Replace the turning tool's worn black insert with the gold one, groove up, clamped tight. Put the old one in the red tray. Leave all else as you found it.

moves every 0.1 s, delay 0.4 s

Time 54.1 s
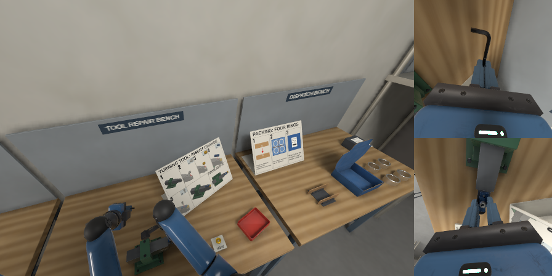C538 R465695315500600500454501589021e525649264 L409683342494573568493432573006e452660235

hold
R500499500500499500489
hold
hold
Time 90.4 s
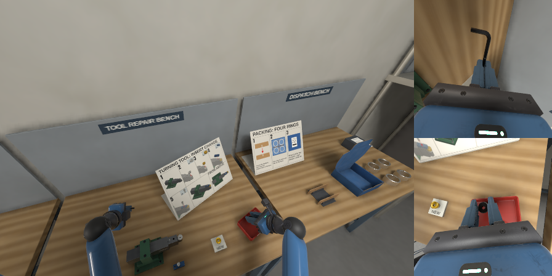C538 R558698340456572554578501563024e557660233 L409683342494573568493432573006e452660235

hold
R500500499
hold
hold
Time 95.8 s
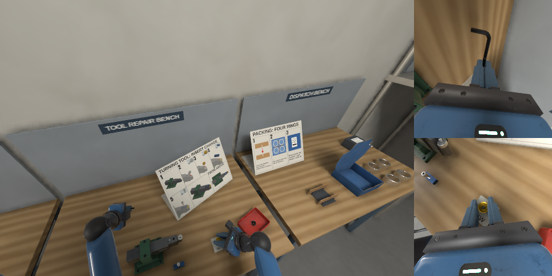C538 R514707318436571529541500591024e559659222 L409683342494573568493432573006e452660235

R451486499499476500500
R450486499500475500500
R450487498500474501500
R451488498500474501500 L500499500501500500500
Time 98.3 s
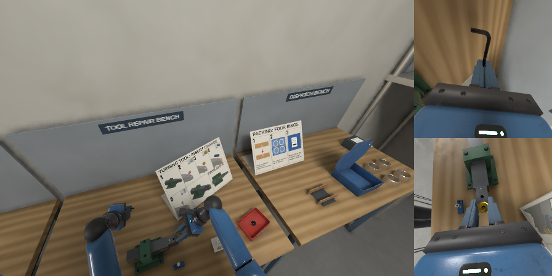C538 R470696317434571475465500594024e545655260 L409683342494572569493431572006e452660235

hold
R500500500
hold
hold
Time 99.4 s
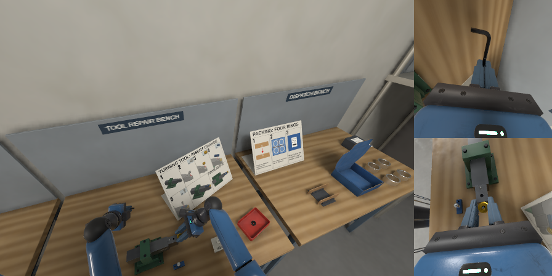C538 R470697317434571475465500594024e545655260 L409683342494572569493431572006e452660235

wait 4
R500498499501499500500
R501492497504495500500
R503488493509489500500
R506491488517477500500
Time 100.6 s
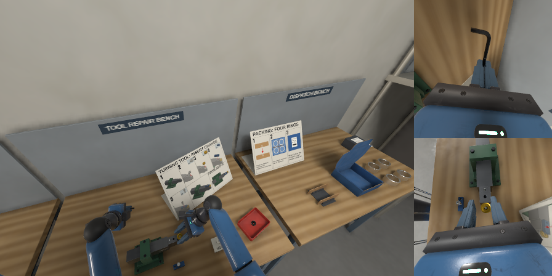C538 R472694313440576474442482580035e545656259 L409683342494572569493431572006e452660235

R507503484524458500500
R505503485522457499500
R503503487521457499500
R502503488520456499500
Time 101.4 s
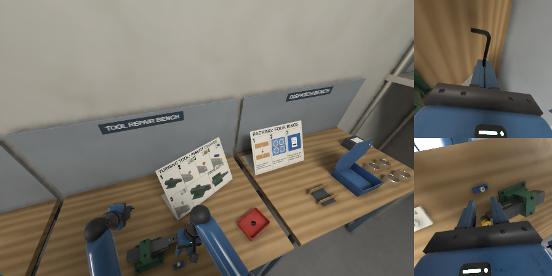C538 R477696300471593480417464458035e544657251 L409683342494572569493431572006e452660235

R494505495512454496500
R493508496511454494500
R493511497510456494500
R494516498507466495500
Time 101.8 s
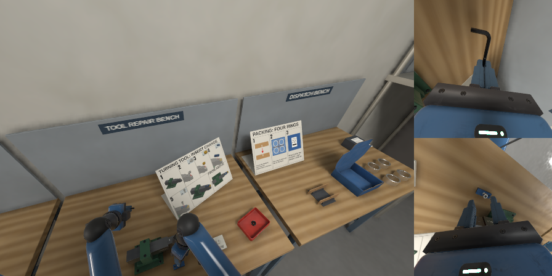C538 R476698297486598488464484408035e541657250 L409683342494572569493431572006e452660235

R496518499504478497500
R499512500502490499500
hold
hold
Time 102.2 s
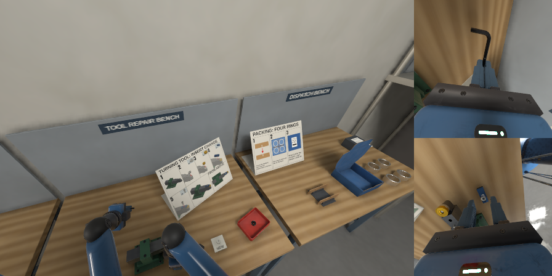C538 R473703295499600498525498403035e538656250 L409683342494572569493431572006e453660235

R500499499500500500500
hold
hold
R500500500
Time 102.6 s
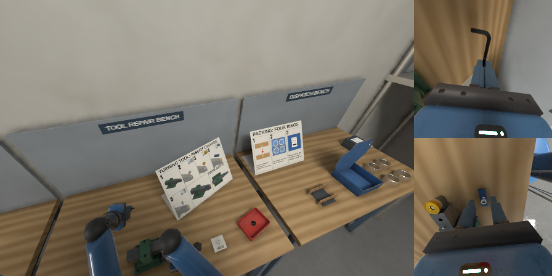C538 R473706295500600500534500406035e537656249 L409683342494572569493431572006e452660235

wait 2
R500501500
R500508500
R500516500501500500500
R500519500
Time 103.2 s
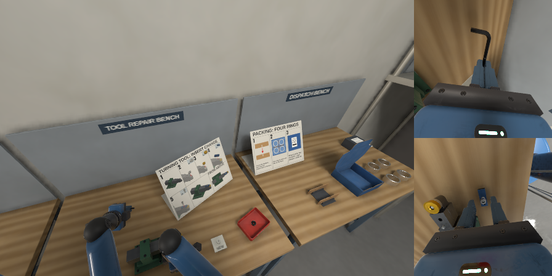C538 R473706295500600500534500406035e537656249 L409683342494572569493431572006e452660235

R500517500
R500510500
hold
hold
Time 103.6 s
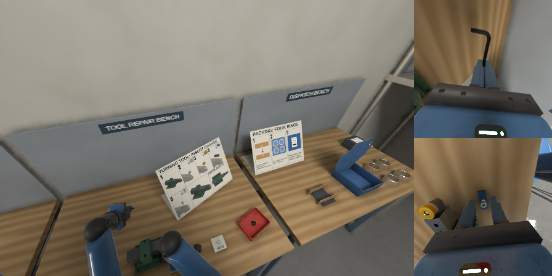C538 R473713295500600500534500406035e538656249 L409683342494572569493431572006e452660235

hold
hold
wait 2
R500500500500500501478
hold
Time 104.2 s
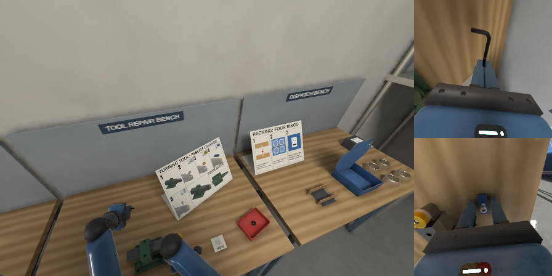C538 R473714295500600500534500406035e538656249 L409683342494572569493431572006e452660235

R501499500500500500500
hold
R500500500
hold
R500497500
R500492500500500500494
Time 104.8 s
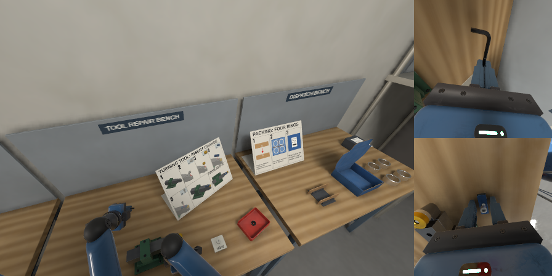C538 R473714295500600500534501406018e538657249 L409683342494572569493431572006e452660235

R499484500
R499477501
R497469507
R495461515
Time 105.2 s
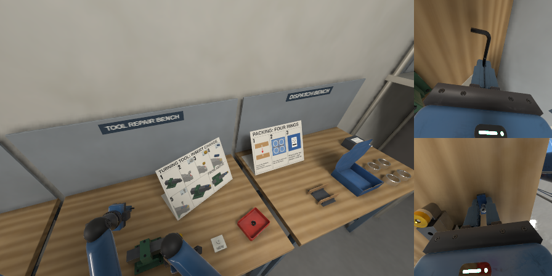C538 R473713295500600501534501406018e538657249 L409683342494572569493431572006e452660235

R491463526
R486474537499500499500
R486487539
R489498530
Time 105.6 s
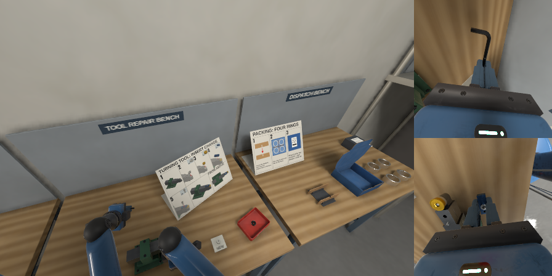C538 R471699299499600501534501406018e535655252 L409683342494572569493431572006e452660235

R494503517
R498502506
hold
hold
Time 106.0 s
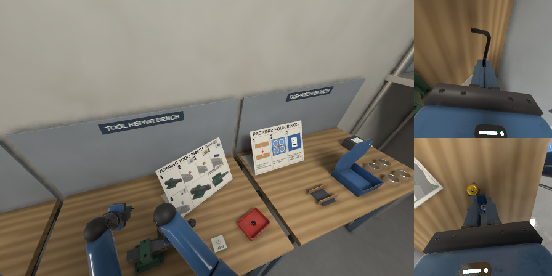C538 R466693314501600499534499406018e526649262 L409683342494573569493431572006e453660234

hold
hold
hold
hold
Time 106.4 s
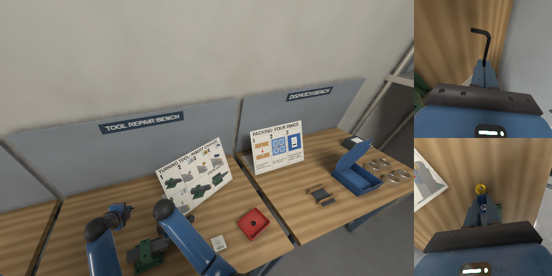C538 R465693315500600500534500406018e525649264 L409683342494572569493431572006e452660235

hold
hold
R500501499
R499504499
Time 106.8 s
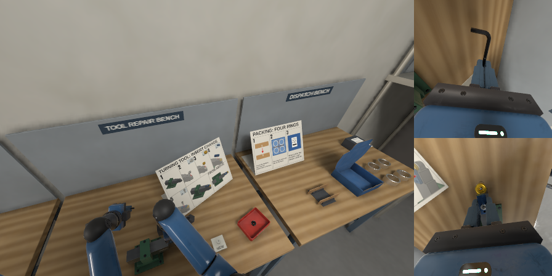C538 R465693315500600500534500406018e525649263 L409683342494572569493431572006e453660235

R499506499
R500505500
R500500500
hold
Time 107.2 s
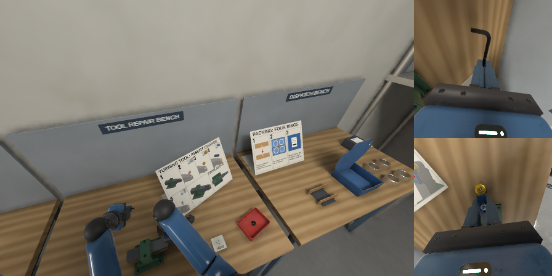C538 R465694315500600500534500406018e525649263 L409683342494572569493431572006e452660235

hold
hold
hold
hold
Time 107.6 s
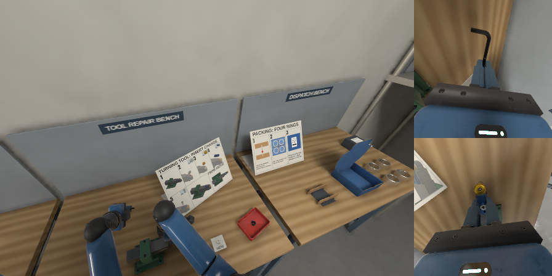C538 R465695315500600500534500406018e525649264 L409683342494572569493431572006e452660235

R500497500
R500495500
R500496500
hold
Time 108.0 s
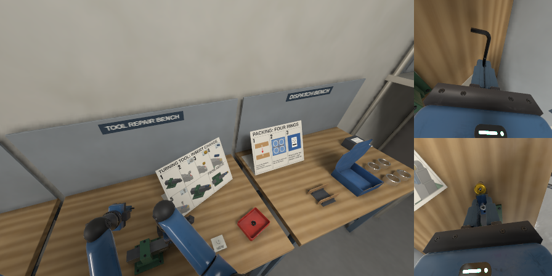C538 R465695315500600500534500406018e525649264 L409683342494572569493431572006e452660235

hold
hold
hold
hold
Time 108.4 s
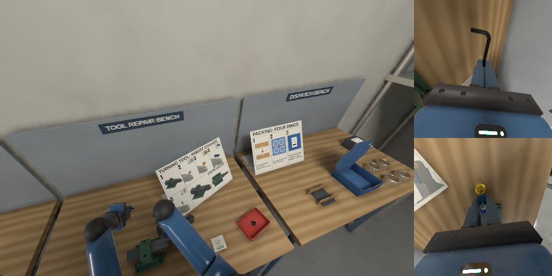C538 R465694315500600500534500406018e525649263 L409683342494572569493431572006e452660235

hold
R500500500
R500503500
R500505500
R500505499
R500505499
R500508499
R500500500
hold
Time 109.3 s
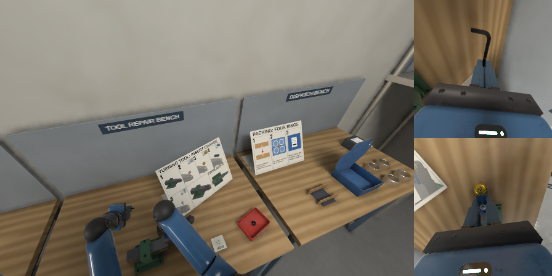C538 R465695315500600500534500406018e525649264 L409683342494572569493431572006e452660235

R499499500500500500500
hold
hold
hold
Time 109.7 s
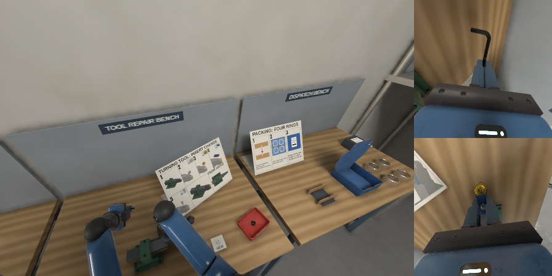C538 R465695315500600500534500406018e525649264 L409683342494572569493431572006e452660235

R500496500
R500494500
R500495500
hold
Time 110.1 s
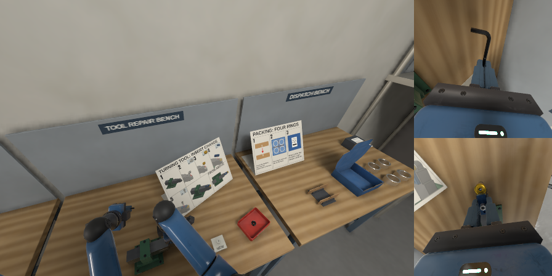C538 R465695315500600500534500406018e525649263 L409683342494572569493431572006e452660235

hold
hold
hold
hold
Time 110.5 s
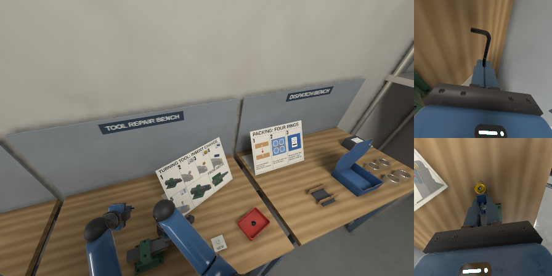C538 R465693315500600500534500406018e525649263 L409683342494572569493431572006e453660235

hold
R500501500
R500502500
R500503500
R500504500
R501504500
R501504500
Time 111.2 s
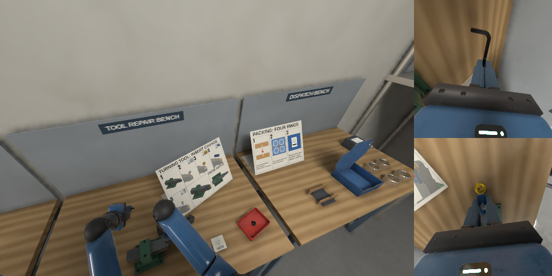C538 R465694315500600500534500406018e525649263 L409683342494572569493431572006e452660235

R500505500
R500500500
hold
hold
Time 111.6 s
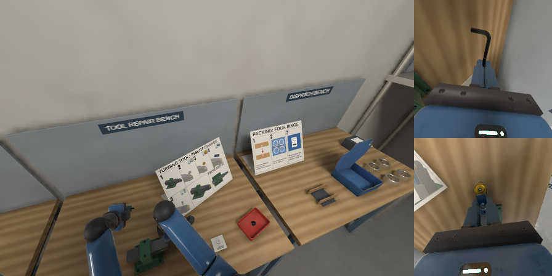C538 R465695315500600500534500406018e525649263 L409683342494572569493431572006e452660235

hold
hold
hold
R501497500
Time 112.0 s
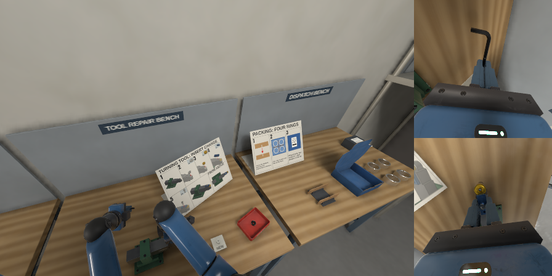C538 R465695315500600500534500406018e525649263 L409683342494572569493431572006e452660235

R501495500
R500496500
hold
hold
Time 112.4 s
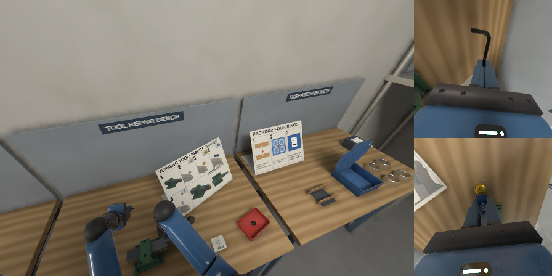C538 R465695315500600500534500406018e525649263 L409683342494572569493431572006e452660235

hold
hold
hold
hold
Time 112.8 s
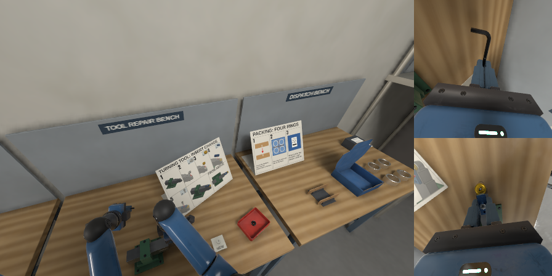C538 R465694315500600500534500406018e525649263 L409683342494572569493431572006e452660235

R500500500
R500502500
R500504499
R500505499
R500505500
R500499500
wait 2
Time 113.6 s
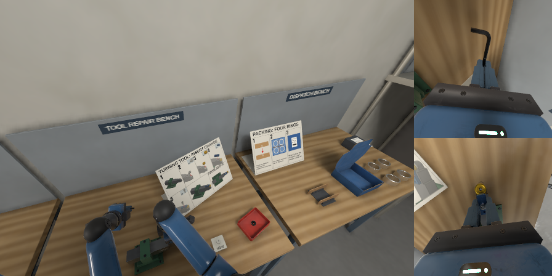C538 R465695315500600500534500406018e525649263 L409683342494572569493431572006e452660235

R500500500
hold
hold
R501497500
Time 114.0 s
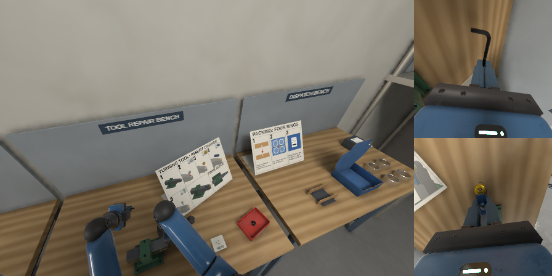C538 R465695315500600500534500406018e525649263 L409683342494572569493431572006e452660235

R500494500
hold
hold
hold
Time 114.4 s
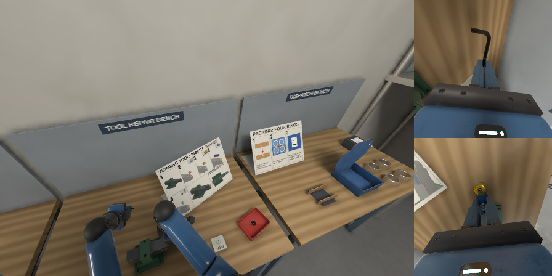C538 R465695315500600500534500406018e525649263 L409683342494572569493431572006e452660235

hold
hold
hold
hold
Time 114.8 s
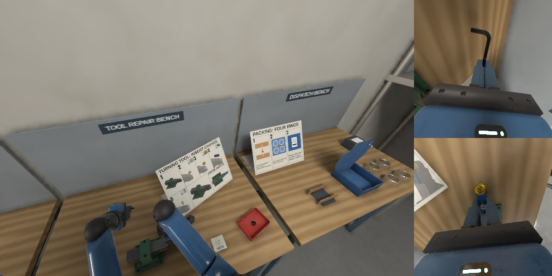C538 R465694315500600500534500406018e525649263 L409683342494572569493431572006e452660235

R501500500
R501502500
R501504500
R501505500
R501505500
R500505500
R500504500
R500499500
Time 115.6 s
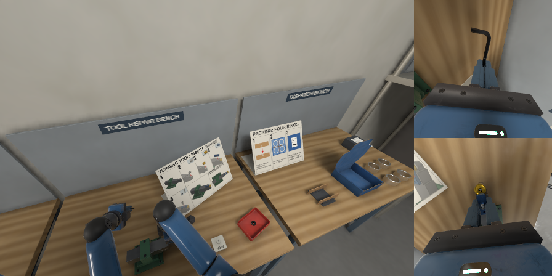C538 R466695315500600500534500406018e525649263 L409683342494572569493431572006e452660235

hold
hold
R500500500
hold
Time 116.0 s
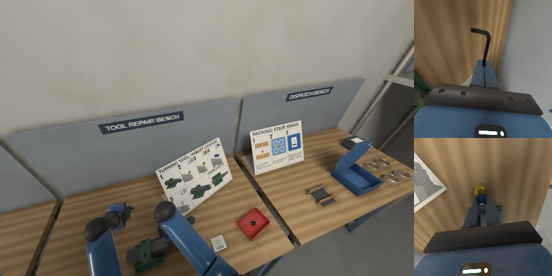C538 R466696315500600500534500406018e525649263 L409683342494572569493431572006e452660235

hold
R500497500501500499500
R500494500
R499493500501500497500
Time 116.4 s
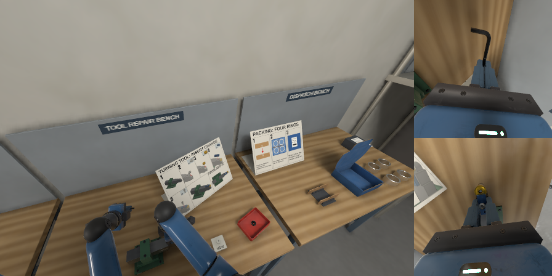C538 R466696315500600500534500406018e525649263 L409683342494572569493431572006e452660235

R500495500501500495500
R500496500502500494500
R500497499502500495500
R500497499501500497500
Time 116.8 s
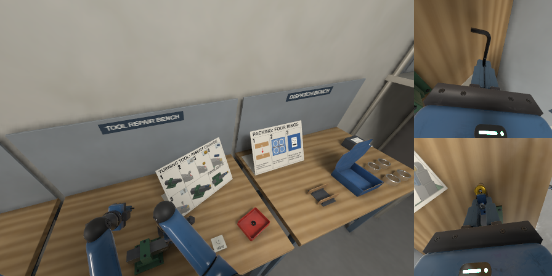C538 R466695315501600501534500406018e524649263 L409683342494572569493431572006e452660235

hold
hold
hold
R500500500
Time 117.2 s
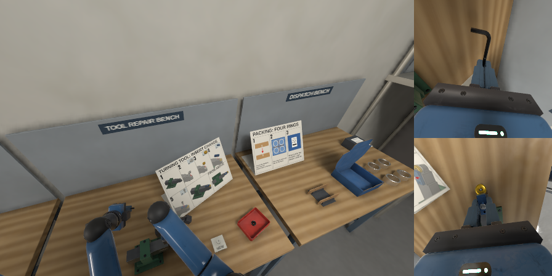C538 R466693315509600503534500406018e522647264 L409683342494572569493431572006e453660235

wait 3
R500500500
R501502500
R501504500
R500504500
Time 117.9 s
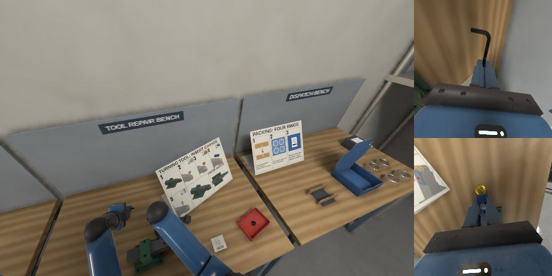C538 R466693315509600503534500406018e522647264 L409683342494572569493431572006e452660235

R500503499
R500503499
R500504500
R500504500
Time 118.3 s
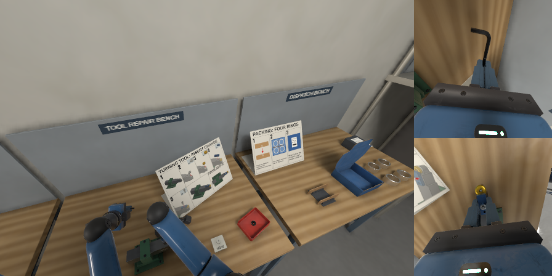C538 R466695315509600503534500406018e522647264 L409683342494572569493431572006e452660235

R500503500
hold
hold
R500499500
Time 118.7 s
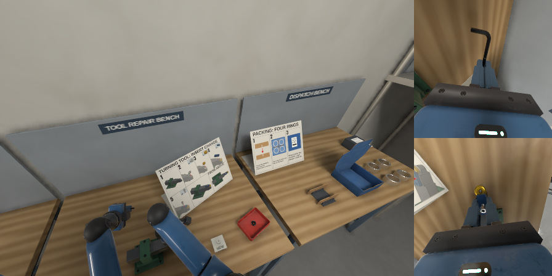C538 R466696315509599503534500406018e522647264 L409683342494572569493431572006e452660235

hold
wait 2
R500500500500500500514
hold
hold
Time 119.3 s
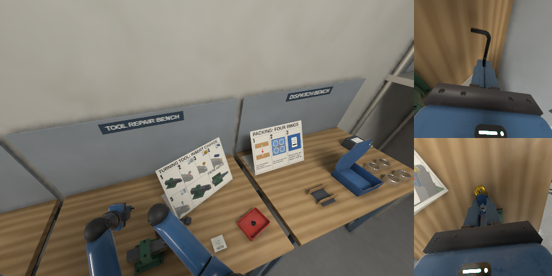C538 R466696315509599503534500406018e522647263 L409683342494572569493431572006e452660235

hold
R500498500499499502500
R500492499498495507500
R500490499497485508500
R500494500497468505500
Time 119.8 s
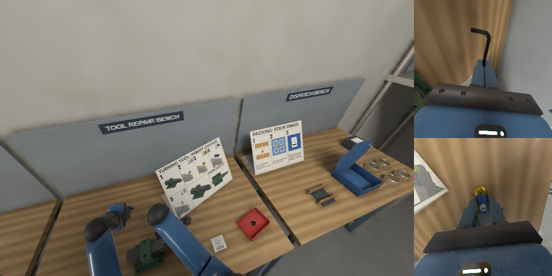C538 R466697315509600503534500406032e522647264 L409683342494572569493431572006e452660235

R500498500498456501500
R500499500500452500500
R499500500500450500500
R500500500500450500500
